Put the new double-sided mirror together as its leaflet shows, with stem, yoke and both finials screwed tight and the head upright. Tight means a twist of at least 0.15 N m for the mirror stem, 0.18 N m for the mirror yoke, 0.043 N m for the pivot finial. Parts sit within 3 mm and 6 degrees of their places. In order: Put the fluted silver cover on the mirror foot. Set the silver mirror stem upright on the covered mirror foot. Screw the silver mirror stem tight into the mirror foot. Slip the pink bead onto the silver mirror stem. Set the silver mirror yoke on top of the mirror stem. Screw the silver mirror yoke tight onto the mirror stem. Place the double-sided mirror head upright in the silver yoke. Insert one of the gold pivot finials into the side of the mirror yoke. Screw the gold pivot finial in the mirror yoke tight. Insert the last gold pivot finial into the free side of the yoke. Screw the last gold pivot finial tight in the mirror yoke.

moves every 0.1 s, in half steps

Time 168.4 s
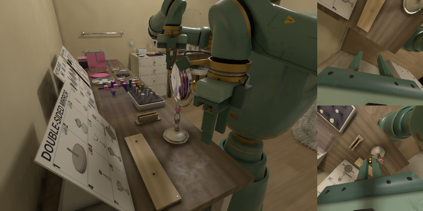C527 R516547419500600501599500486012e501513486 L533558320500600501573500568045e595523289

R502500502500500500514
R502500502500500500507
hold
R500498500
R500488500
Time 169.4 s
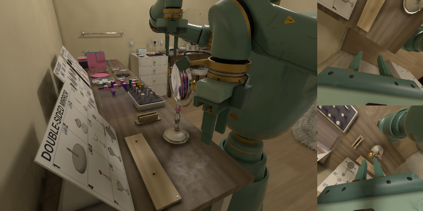C527 R515534419500600501599500486019e502504486 L533558320500600501573500568045e595523289

R500414514500500500526
R502412514
R500426512500500500505
R500446508
R500470506
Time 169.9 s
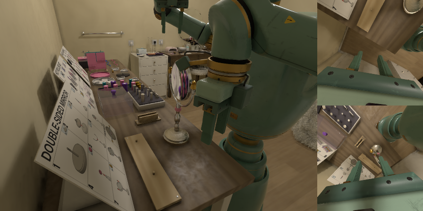C527 R515512423500600500599500486050e508490487 L533558320500600501573500568045e595523289

R500488502
hold
hold
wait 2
R502524498500480500494
R504552496500456500484
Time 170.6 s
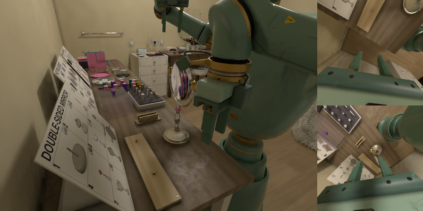C527 R515514422500600501600500492044e508490487 L533558320500600501573500568045e595523289

R502574492500438500500
R502586490500428500491
R504586490498426500500
R504582490498430500496
R504560492500446500500
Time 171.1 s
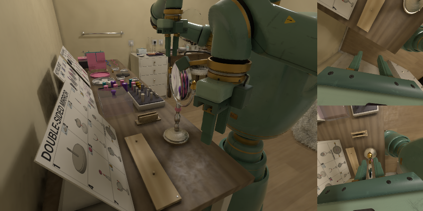C527 R516537420500600500584500555021e503503488 L533558320500600501573500568045e595523289

R504534494500468500500
R502520496500482500500
R502512500500490500500
R500504500
hold
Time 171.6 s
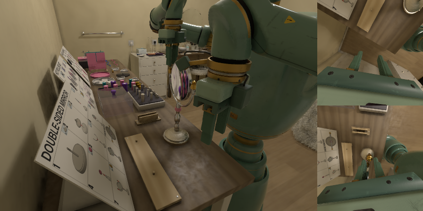C527 R516543419500600501572499569021e502505488 L533558320500600501573500568045e595523289

hold
hold
R500512500
R500524500
R500524500
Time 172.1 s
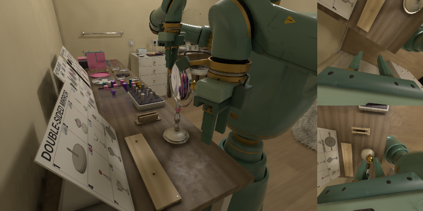C527 R516546418500600501573500569021e502507488 L533558320500600501573500568045e595523289

R502516500
hold
hold
R500500502500498500479
hold
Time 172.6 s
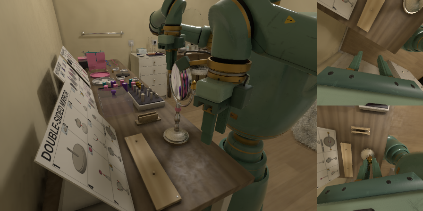C527 R516547418500600500572500569013e502508488 L533558320500600501573500568045e595523289

hold
hold
R502500500500504500500
R502500500500518500500
R502500500500534500500
R502500500500544500500
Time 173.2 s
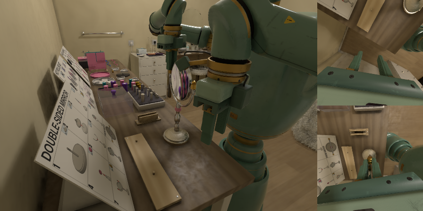C527 R516547418500600501583500555012e502509488 L533558320500600501573500568045e595523289

R502500500500550500500
R502500500500552500500
R502500500500548500500
R502500500500528500500
R502500500500510500500
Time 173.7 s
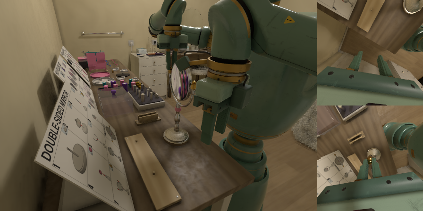C527 R516547418500600501598500521012e501511487 L533558320500600501573500568045e595523289

hold
hold
R502500500500500500514
R502500500500500500507
hold
hold
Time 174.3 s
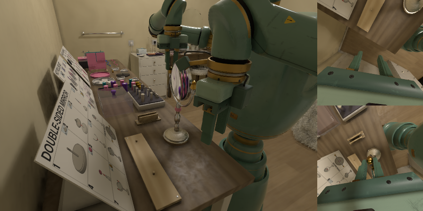C527 R516548418500600501598500520019e501511487 L533558320500600501573500568045e595523289

R502488502
R502468502
R502450502500500502504
R500442504
R498432508500500500514
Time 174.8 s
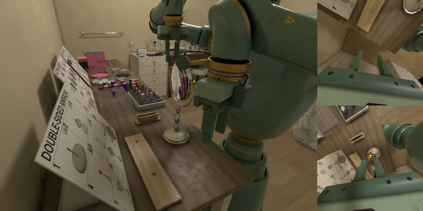C527 R516538419499600501598501520023e502505487 L533558320500600501573500568045e595523289

R498422512
R498414514500500500511
R499412516
R500426514500500500505
R500446510
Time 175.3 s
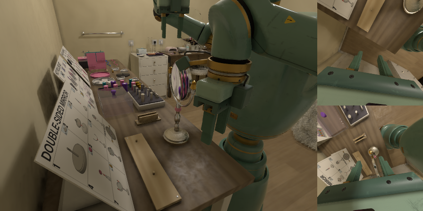C527 R515516423500600500598500520050e508491488 L533558320500600501573500568045e595523289

R500468506
R500486502
hold
hold
hold
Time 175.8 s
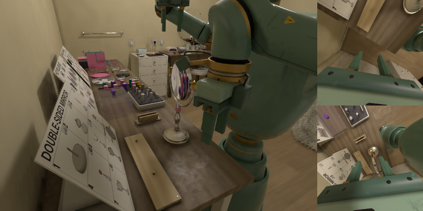C527 R515512423500600500598500520050e509487489 L533558320500600501573500568045e595523289

hold
hold
hold
hold
hold
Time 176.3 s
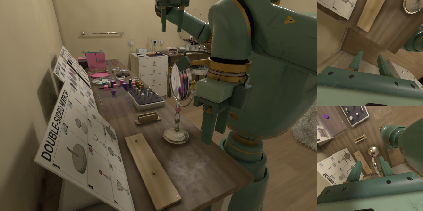C527 R515512423500600500598500520050e509487489 L533558320500600501573500568045e595523289

done
